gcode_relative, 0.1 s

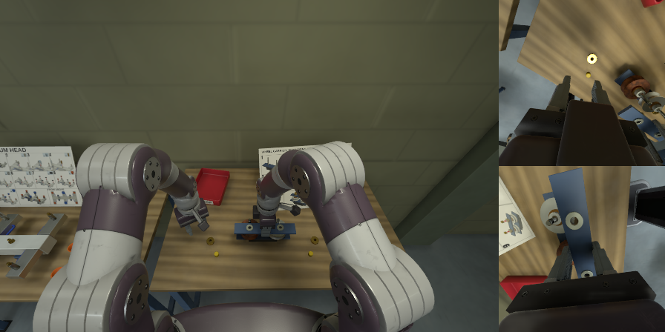R 404 -61 164, 1 1 -100, -100 1 -1, 40. L 403 180 169, 1 -1 -100, 46 -89 1, 43. Base. Camera 25 -1 836, 72 -1 -70, -1 -100 0

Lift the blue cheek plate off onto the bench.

T1 G91 G1 X-7.1 Y-0.3 Z-5.6 A0.0 B0.0 C0.0 S29.7
